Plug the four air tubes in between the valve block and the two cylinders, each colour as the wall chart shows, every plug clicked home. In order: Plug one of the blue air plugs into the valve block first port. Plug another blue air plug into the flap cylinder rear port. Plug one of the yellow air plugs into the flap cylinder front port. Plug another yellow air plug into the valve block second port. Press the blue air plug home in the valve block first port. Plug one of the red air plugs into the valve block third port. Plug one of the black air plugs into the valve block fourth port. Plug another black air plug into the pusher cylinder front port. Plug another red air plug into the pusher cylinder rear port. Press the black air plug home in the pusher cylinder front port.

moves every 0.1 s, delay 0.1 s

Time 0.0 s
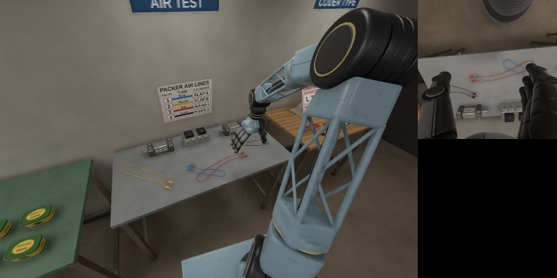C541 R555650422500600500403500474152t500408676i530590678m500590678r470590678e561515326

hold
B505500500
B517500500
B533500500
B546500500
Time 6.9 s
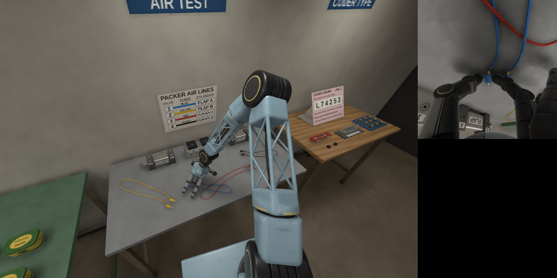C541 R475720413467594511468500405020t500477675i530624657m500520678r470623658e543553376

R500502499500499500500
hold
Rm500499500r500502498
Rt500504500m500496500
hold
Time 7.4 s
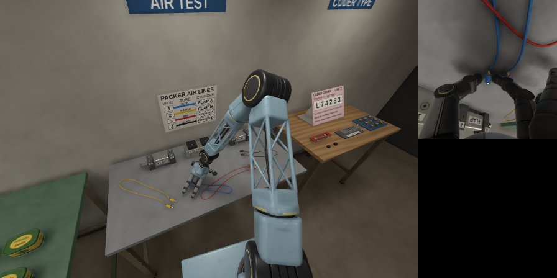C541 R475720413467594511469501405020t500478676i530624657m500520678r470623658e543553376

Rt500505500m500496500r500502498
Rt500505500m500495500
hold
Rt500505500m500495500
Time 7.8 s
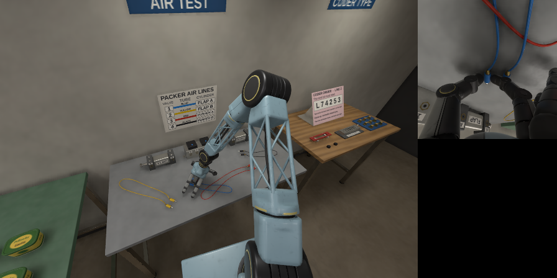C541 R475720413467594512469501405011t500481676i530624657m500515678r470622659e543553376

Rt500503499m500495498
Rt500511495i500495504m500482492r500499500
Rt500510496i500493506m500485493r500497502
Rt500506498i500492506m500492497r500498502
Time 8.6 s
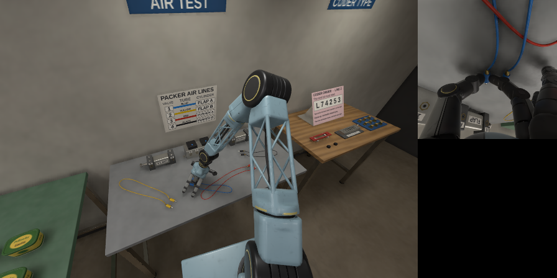C541 R475720413467594511469501405007t500483676i530615665m500512678r470618663e543553376

hold
R500501499i500501499r500504497
R500499499
R500495499
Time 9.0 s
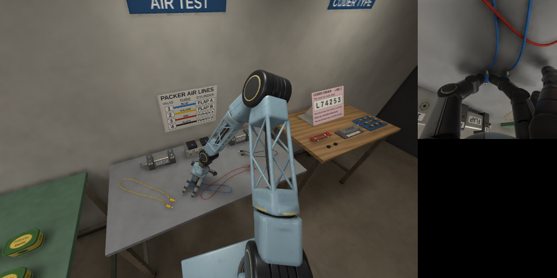C541 R475720413467594511469501405007t500483676i530615664m500512678r470616664e543553376

R500491500t500505498
R500489500t500505498
R500489500i500498502m500496499r500499501
R500490500t500503499i500496503m500496498r500498502
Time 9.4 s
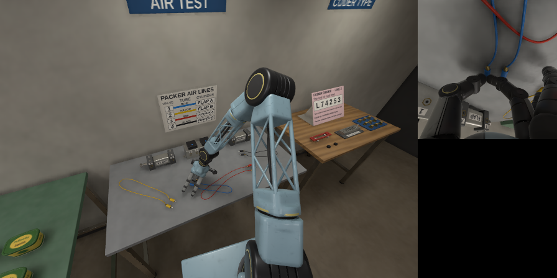C541 R475717413467594511469500405000t500487674i530616664m500508676r470620662e545551374

R501492500t500499501i500509493m500502502r500505495
R500494499t500502501m500500502
R500496499t500502501m500499502
R500498500t500503501
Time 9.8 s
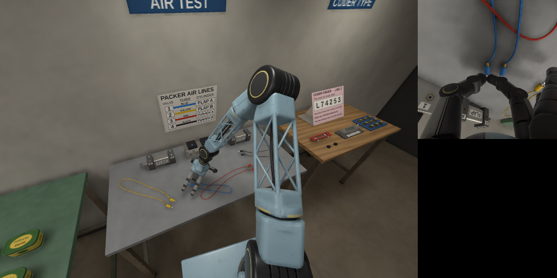C541 R475713413467594511469500405000t500487675i530623659m500508678r470623658e546549372

Rt500504500
Rt500507497i500499501m500488495r500498502
Rt500516492i500493506m500475486r500495504
Rt500516492m500469482r500493505
Rt500508497i500496504m500481491r500496503
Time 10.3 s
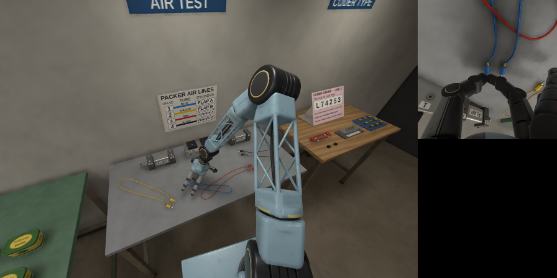C541 R475713413467594511469500405000t500489676i530622659m500507678r470622659e547549372

Rt500480508i500501499m500516506r500501499
Rt500442508i500505496m500544509r500504497
Rt500431503m500577502r500505497
Rt500439494i500508493m500564496
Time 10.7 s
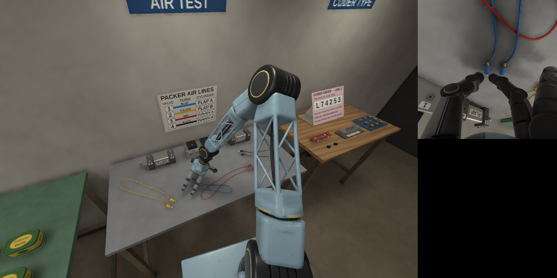C541 R475713413467594511469500405029t500470683i530618663m500522684r470620660e547549372

Rt500467493i500505496m500539492r500502498
Rt500481493m500517494r500501499
Rt500490496
Rt500496497m500503498
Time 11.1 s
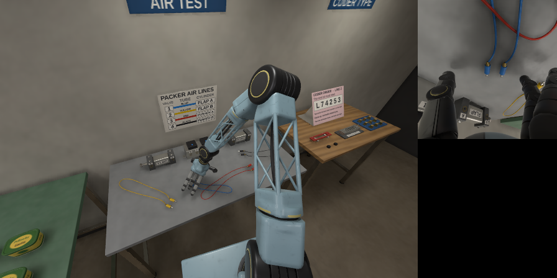C541 R475713413467594511469500405151t500413679i530624657m500587680r470624658e547549372

Rt500502498m500497499
Rt500507499m500493500
Rt500509499m500491500
Rt500510500m500490500
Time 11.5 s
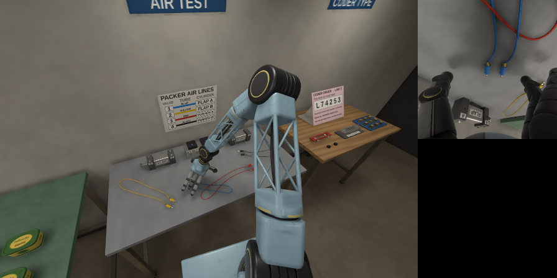C541 R475713413467594511469500405149t500413676i530625657m500585678r470625657e547549372

Rt500509500m500490500
Rt500508500m500490500
Rt500506500m500490500
Rt500506500m500489500
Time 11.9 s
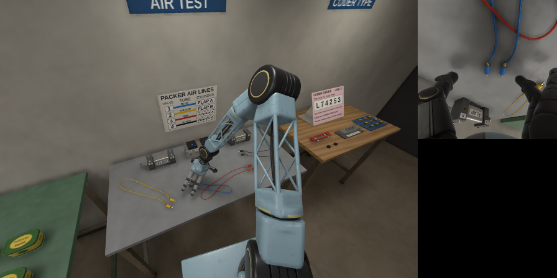C541 R475713413467594511469500405125t500424676i530625657m500572678r470625657e547549372

Rt500506499m500489499
Rt500507499m500489499
Rt500508500m500489500
Rt500508500m500489501
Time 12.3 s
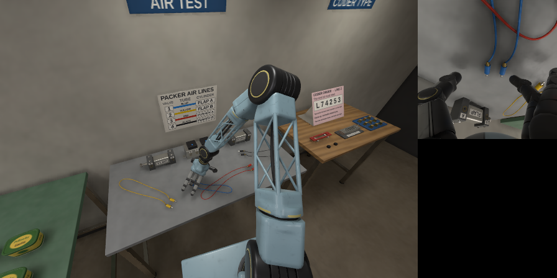C541 R475713413467594511469500405103t500432676i530625657m500558678r470625657e547549372

Rt500509500m500489497
Rt500509500m500489491
Rt500509500m500489487
Rt500509500m500490486
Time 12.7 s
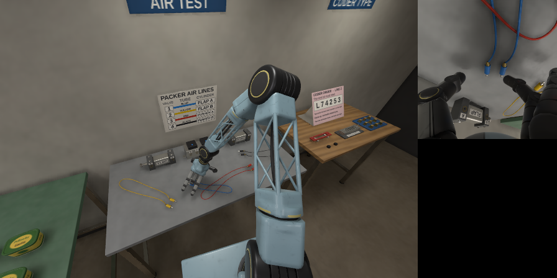C541 R475713413467594511469500405079t500441676i530625657m500543674r470625657e547549372

Rt500509498m500491491
Rt500510493m500491495
Rt500511488m500491499
Rt500511485m500495500
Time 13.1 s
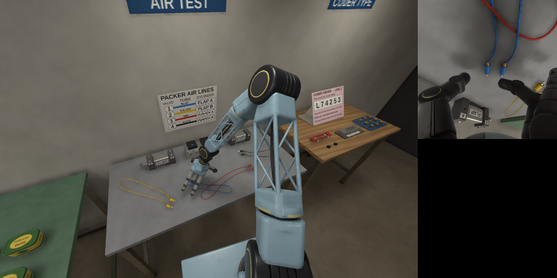C541 R475713413467594511469500405055t500452674i530625657m500531660r470625657e547549372

Rt500510488m500495500
Rt500509493
Rt500507498m500498500
Rt500506500
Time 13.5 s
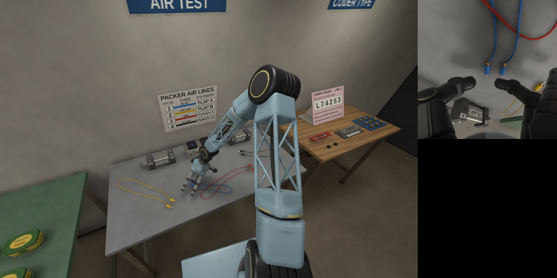C541 R475713413467594511469500405034t500466658i530625657m500524660r470625657e547549372

Rt500505501
Rt500503500m500499499
Rt500504499i500497503m500495498r500497503
Rt500502500i500499500m500501500r500499500
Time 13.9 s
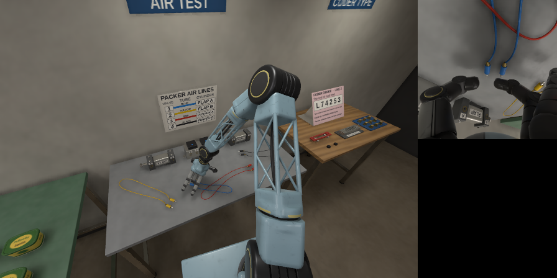C541 R475713413467594511469500405027t500472658i530625657m500523660r470625657e547549372

Rt500501500m500499500r500499500
Rt500501500i500502498m500502501r500502498
Rt500501500
R500501500499500497500r500505496
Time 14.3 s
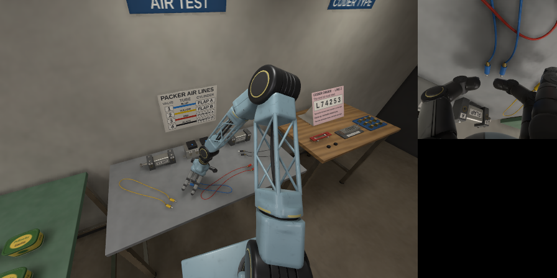C541 R475713413467594511469500405024t500474658i530620661m500522660r470620661e547549372

R499503500498501494500r500504496
R498505501497501491500r500502498
R498508501496501489500e461499499
R499509501495501487500
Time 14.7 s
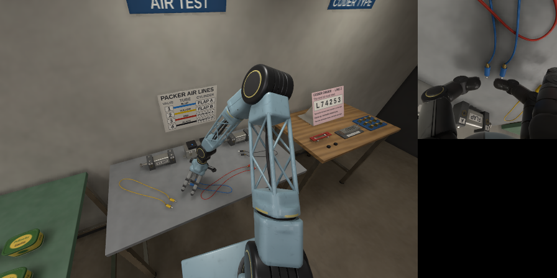C541 R475714413474596509468500405025t500475658i530623659m500522660r470625657e540548372

R498509501495501487500
R498509501496500488500
R499509501497500491500
R499509501498500493500
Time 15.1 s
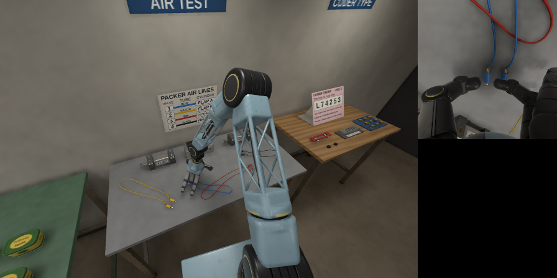C541 R475719413491600502467499405025t500475658i530623659m500522660r470625657e525550372

R499509501499500494500
R500507502
R501505504500500498500
R504502507
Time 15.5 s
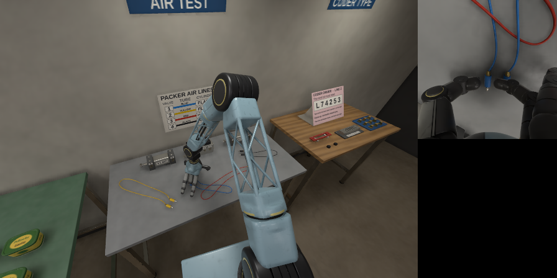C541 R475722414499600500467499405025t500475658i530623659m500522660r470625657e518553373

R503501508
R502500507
R503500506
R503500505
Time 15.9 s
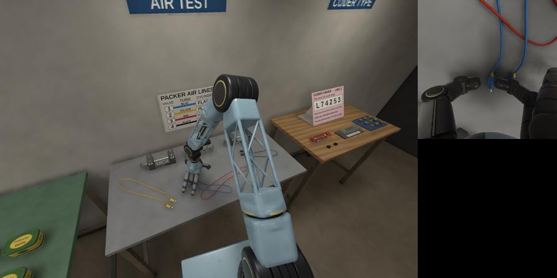C541 R476723417500600500467500405025t500475658i530623659m500523660r470625657e518555375

R502500504
hold
hold
R500500500
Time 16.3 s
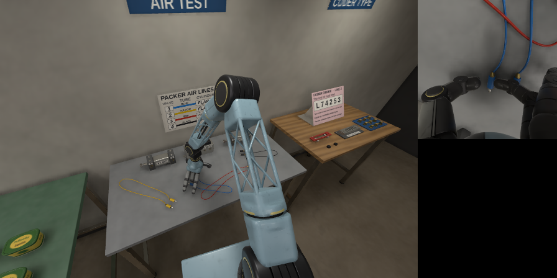C541 R477723419500600500467500405025t500475658i530623659m500523660r470625657e519555375

hold
hold
R499501499500503500500
R499502497500506500500
R499503497500505500500
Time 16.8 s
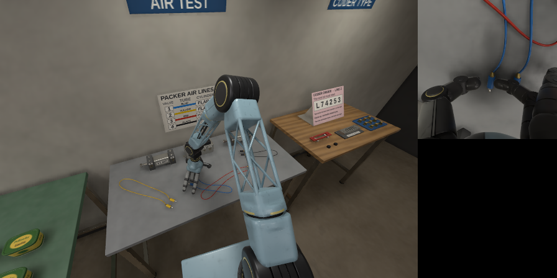C541 R477723418500600500466500406025t500475658i530623659m500523660r470625657e519555375

R499503498500503500500
R499504499
R500504500
R500503500
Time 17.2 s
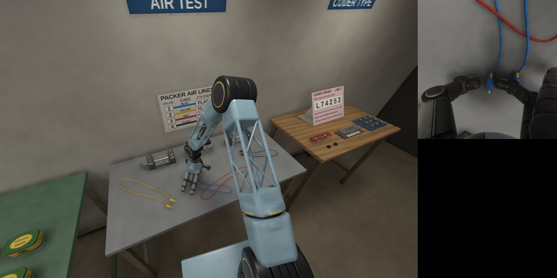C541 R476725418500600500461500408025t500475658i530623659m500523660r470625657e517556375

hold
hold
hold
Rt500503500i500502498m500497500
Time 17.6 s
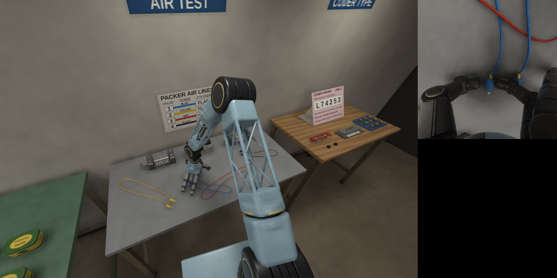C541 R476725418500600500461499408025t500475658i530623659m500523660r470625657e517556376

Rt500505500m500495500
Rm500495500
Rt500504500m500495500
Rt500503500m500495500
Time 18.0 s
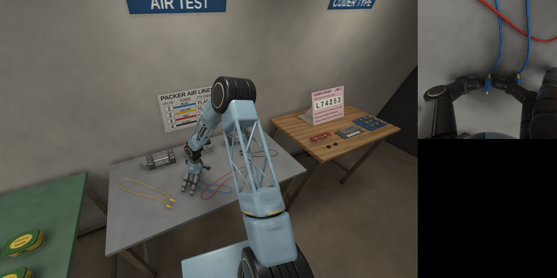C541 R476725418500600500461500408017t500479658i530622659m500519660r470625657e517556376

Rt500503500m500495500
Rt500504500m500495500
Rt500500499i500502498m500498499r500499501
Rt500501498i500499501m500496497r500494505
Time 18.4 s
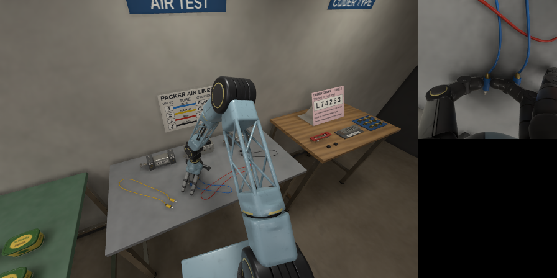C541 R476725418500600500461500408010t500481658i530622659m500515661r470625657e517556376

Ri500495504r500493506
Rt500504498i500493505m500495497r500493506
Ri500493505m500495498r500492506
Rt500503499i500492506r500492506
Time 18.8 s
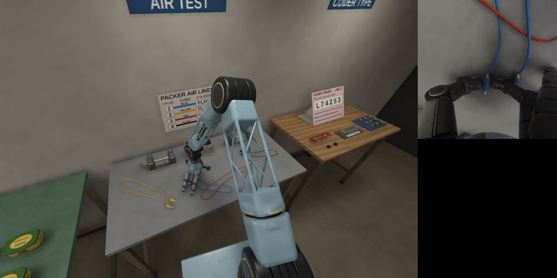C541 R476725418500600500461499408010t500481657i530618663m500514660r470619662e517556376

Ri500492505r500492506
Ri500492505r500492505
R501500501i500492505r500492505
R501498501i500492505
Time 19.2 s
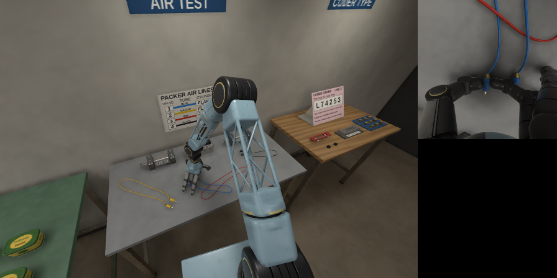C541 R476725417499600499461499408009t500481657i530613666m500514660r470613666e518556376

R501496501i500492505r500492505
R500493500i500492505r500492505
R500491500i500492504r500493504
R500490500
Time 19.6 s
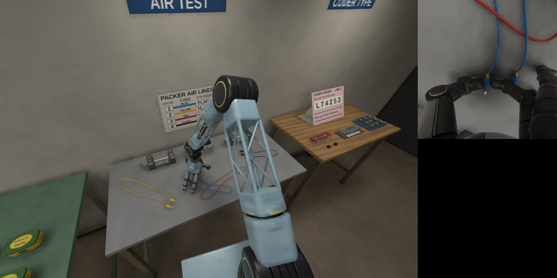C541 R476723418499600499461499408009t500481657i530605671m500514660r470606671e518555375

R500490500r500497501
R500491500
R500492500
R500494500
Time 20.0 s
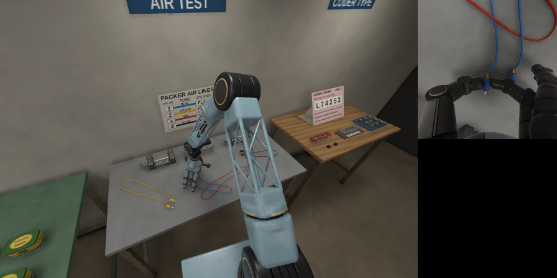C541 R476719417500600500461500408009t500481657i530600673m500514660r470600673e519552373

R500496500
hold
hold
hold
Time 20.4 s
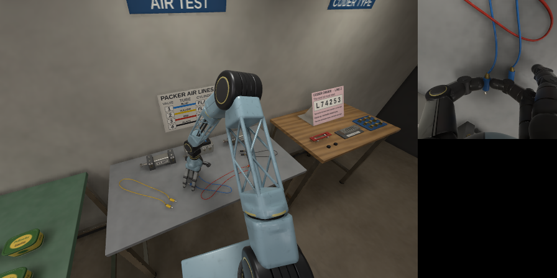C541 R476717417500600500461500408009t500481657i530600673m500514660r470600673e520551372

R500498503498503501500
R499496507497506503500
R499494511495509504500
R498493514494511505500
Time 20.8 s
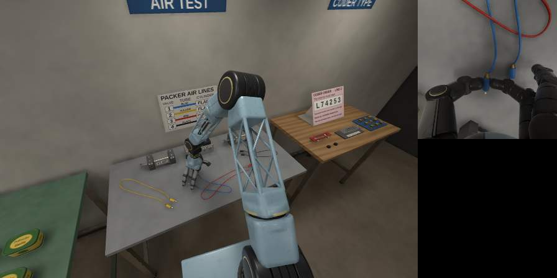C541 R476716419497600497456496411009t500481657i530600673m500514660r470600673e522552373

R497493516493512506500e522511510
R497495518493513507500
R497496518493513506500
R497497519494512506500
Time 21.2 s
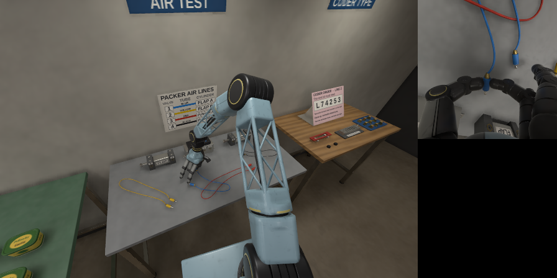C541 R474713426487599488441483421009t500481657i530600673m500514660r470600673e531556378

R496498520494512506500
R496499521493513507500
R496500521493513507500
R497501522494512506500
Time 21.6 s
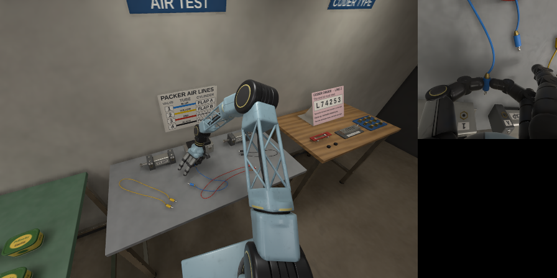C541 R472713435476595482429470436009t500481657i530600673m500514660r470600673e538563382

R496502524494512506500
R495503525494512506500
R496504524495511506500
R496504520496510505500
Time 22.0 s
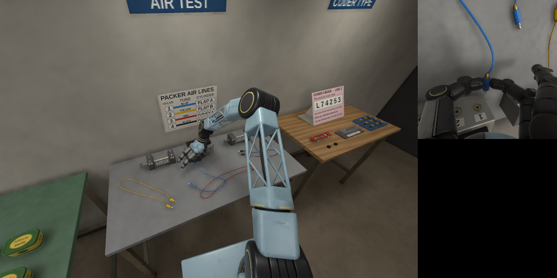C541 R470713445465591479422459452009t500481657i530600673m500514660r470600673e544573388

R497504515496507504500
R498503511498505503500
R500502506499503501500
hold
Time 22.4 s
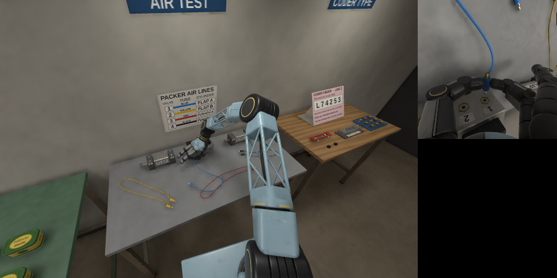C541 R469715451459588478420453462009t500481657i530600673m500514660r470600673e546580391

hold
R500500500
hold
R499499501
R498500502
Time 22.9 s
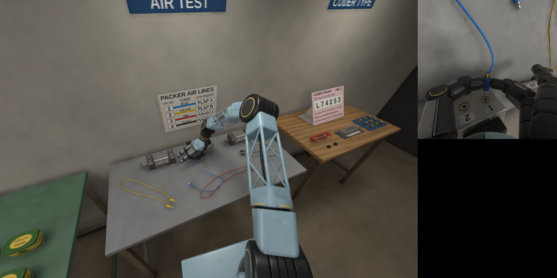C541 R469715451459589478420453462009t500481657i530600673m500514660r470600673e546580391

R498500503500499500500
R498500505
R497500506
R497500505
